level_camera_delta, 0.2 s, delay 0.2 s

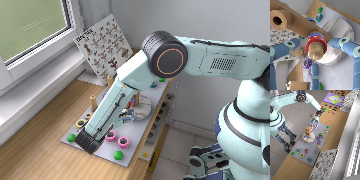R -52 589 618, 37 27 89, -1 96 -29, 63, tips 0 -39 147, 34 20 147, -34 20 147. Base. Camera 708, 0 63 78, 100 1 0

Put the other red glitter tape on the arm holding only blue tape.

R465446481485512516501t500500500i500500500m500500500
